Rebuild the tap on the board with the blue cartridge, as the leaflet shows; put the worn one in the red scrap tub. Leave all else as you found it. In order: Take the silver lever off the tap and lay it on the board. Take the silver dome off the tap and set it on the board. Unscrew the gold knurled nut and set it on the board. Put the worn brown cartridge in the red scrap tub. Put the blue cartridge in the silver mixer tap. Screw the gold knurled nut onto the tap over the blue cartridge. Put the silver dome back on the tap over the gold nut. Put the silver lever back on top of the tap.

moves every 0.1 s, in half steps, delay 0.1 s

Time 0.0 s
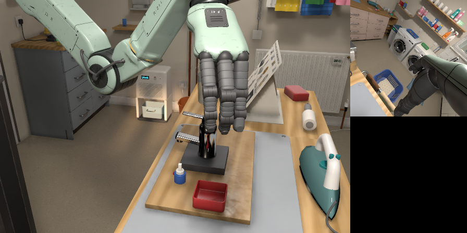C525 R519556380501600499508499400115t519487648i527625649m505626650r484626645e461560443

hold
Rm500498500
Ri497500500m500477498r500488501
Ri495500500m501448482r500451492
Ri493500499m502435455r502429465
Rm502451449r503438437
Rm502478463r503470443
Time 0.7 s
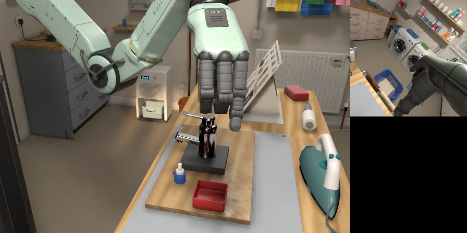C525 R519556380501600499508499400084t519487648i521622650m507558610r485555612e461560443

hold
Rm501498492r500500491
Rm500500494r500500498
R500494500
R500480500e500482500
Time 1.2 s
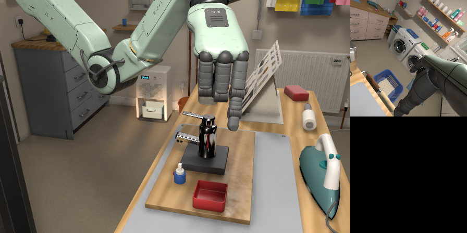C525 R519555380501600499508499400080t520487647i520621650m508553590r486548580e462560443

R500464500e500464500
R500454500e500456500
R498450502e502454498
R498452502e502456500
R500464500e498462502
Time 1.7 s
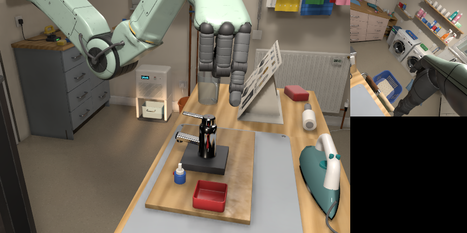C525 R519543380501600499508499400081t520487647i520621650m508553590r486548580e462548442

R500480500e494474502
R500494500
hold
hold
hold
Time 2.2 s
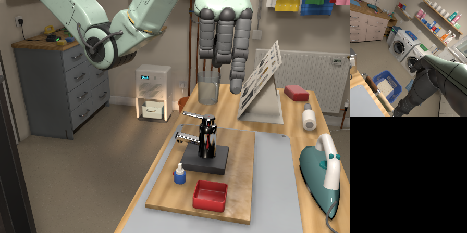C525 R519541380501600500508499400081t520487647i520621650m508553590r486548580e461545443

hold
B496500500
B485500500
B471500500
B462500500
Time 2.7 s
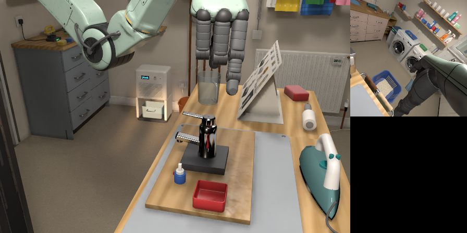C525 R516541380500600499508499400081t520487647i520621650m508553590r486548580e459545443

B461500500
B468500500
B481500500
hold
hold
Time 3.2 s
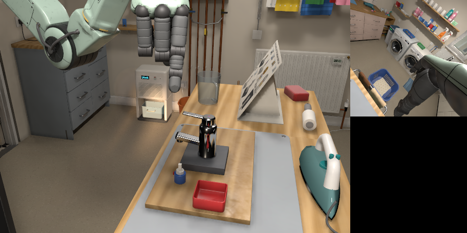C525 R498540379501600500508499400081t520487647i520621650m508553590r486548580e441545442

hold
hold
hold
hold
hold
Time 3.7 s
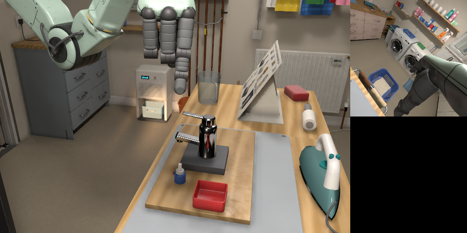C525 R498540379501600499508499400081t520487647i520621650m508553590r486548580e441545442

hold
hold
hold
R515498515502498494500t500503501i500497500
R538498532501498490500t500507501i500494500
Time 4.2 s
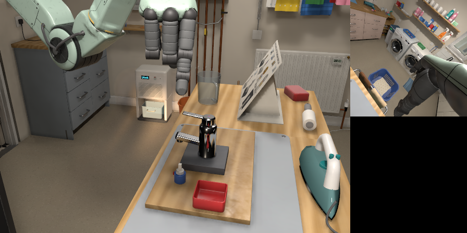C525 R500540379501600500508500400080t520487647i520621650m508553590r486548580e441545442

R559500548503498486500t500510501i500492500
R571502565503496482500t500511501i500494499
R559500580503494480500t500510500i500493499
R540500594505494478500t500510500i500492500
R523500601506496476500t500510500i500496500
